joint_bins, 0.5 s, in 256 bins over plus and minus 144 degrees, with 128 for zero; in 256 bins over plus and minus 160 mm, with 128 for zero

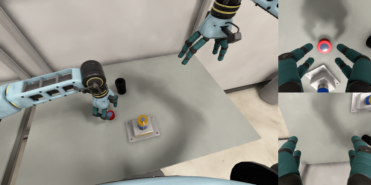R joints 105 56 -83 100 -78 107 133, 463 -261 278, 0 0 -100, -5 100 0, 112, tips 19 -66 131, 19 66 131, -19 66 131, -19 -66 131. L joints 72 40 -83 116 -105 92 49, 397 104 65, 0 0 -100, 90 -44 0, 50, tips 18 33 131, 19 -33 131, -19 -33 131, -19 33 131. Torso joints 716. Base. Camera 127 -8 556, 58 -6 -81, -10 -100 0

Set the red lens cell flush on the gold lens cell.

128 128 128 128 128 128 128 255 128 128 128 128 128 128 128 128 128 128 128 128 125 128 125 126 124 124 127 64 128 123 127 128 136 126 128 136 126 128 119 126 128 128 128 128
